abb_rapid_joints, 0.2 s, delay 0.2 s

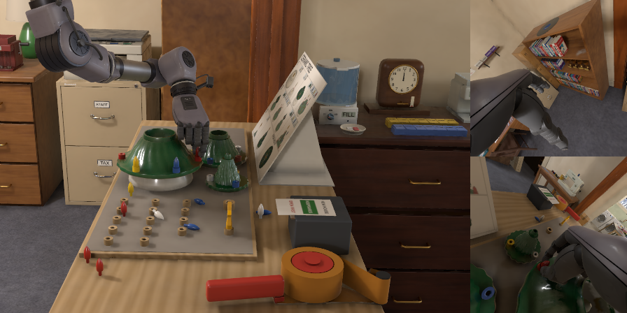R joints -1 17 76 -13 -97 126, 309 -501 949, 0 0 -100, -61 -79 0, 1, tips 15 34 124, 21 55 125, 5 45 63, -12 43 56, -28 40 51. L joints -5 128 127 86 -36 55, 488 386 1467, 0 0 -100, -100 0 0, 96, tips 15 12 123, 26 -105 124, 5 -106 125, -16 -106 122, -40 -102 103. Torso joints 804. Base. Camera -838 -1246 1439, 82 46 -34, 50 -87 3
T_ROB_R: MoveAbsJ [-0.7,16.8,75.9,-13.2,-97.4,125.5], vmax, fine, tool0;
T_ROB_R: g_MoveTo 0.9;
T_ROB_R: Set_thumb [14.7,34.2,124.0];
T_ROB_R: Set_index [21.2,55.4,125.2];
T_ROB_R: Set_middle [5.0,44.9,62.9];
T_ROB_R: Set_ring [-11.8,43.3,55.8];
T_ROB_R: Set_little [-27.7,39.8,51.4];
T_ROB_L: MoveAbsJ [-5.1,128.2,127.4,85.7,-35.7,54.7], vmax, fine, tool0;
T_ROB_L: g_MoveTo 96.0;
T_ROB_L: Set_thumb [15.0,12.0,123.1];
T_ROB_L: Set_index [25.9,-105.4,124.4];
T_ROB_L: Set_middle [5.0,-106.2,125.3];
T_ROB_L: Set_ring [-16.1,-106.3,121.7];
T_ROB_L: Set_little [-39.7,-102.0,103.2];
Set_torso [803.5];
Set_base [0.0,0.0,0.0];

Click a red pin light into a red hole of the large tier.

T_ROB_R: MoveAbsJ [-0.6,16.9,75.9,-12.9,-97.6,125.4], vmax, fine, tool0;
T_ROB_R: g_MoveTo 2.9;
T_ROB_R: Set_thumb [14.7,32.6,124.2];
T_ROB_R: Set_index [21.3,57.5,125.7];
T_ROB_R: Set_middle [5.0,44.4,63.6];
T_ROB_R: Set_ring [-11.7,42.9,55.8];
T_ROB_R: Set_little [-27.4,39.8,51.3];
T_ROB_L: MoveAbsJ [-5.0,128.3,127.4,85.8,-35.7,54.7], vmax, fine, tool0;
Set_base [-0.1,0.2,0.0];
